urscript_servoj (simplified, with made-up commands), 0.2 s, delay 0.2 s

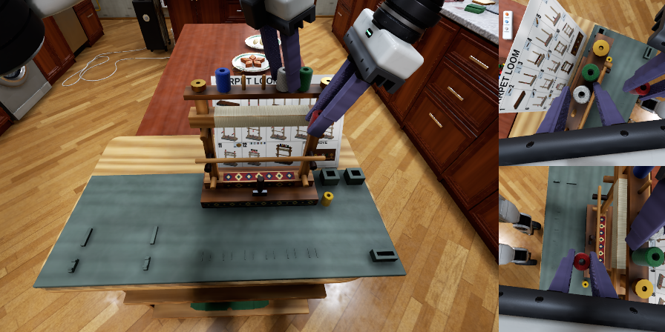R joints 110 44 -96 96 -62 77 144, 480 -119 351, 3 39 -92, 100 -6 1, 27. L joints 108 -1 -89 50 -75 84 -5, 579 -71 383, 16 -25 -95, -85 -53 0, 43. Torso joints 406. Base. Head 0 49. Camera 148 0 613, 66 0 -75, 0 -100 0
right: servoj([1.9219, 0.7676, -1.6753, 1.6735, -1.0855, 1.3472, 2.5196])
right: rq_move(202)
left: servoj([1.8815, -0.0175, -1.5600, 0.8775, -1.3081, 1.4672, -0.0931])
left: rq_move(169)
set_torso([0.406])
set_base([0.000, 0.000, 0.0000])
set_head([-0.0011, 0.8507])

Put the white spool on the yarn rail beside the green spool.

right: servoj([1.9225, 0.7682, -1.6752, 1.6751, -1.0857, 1.3471, 2.5206])
right: rq_move(222)
left: servoj([1.9128, -0.0098, -1.5437, 0.8707, -1.2935, 1.5014, -0.0981])
left: rq_move(168)
set_base([0.000, 0.000, 0.0001])
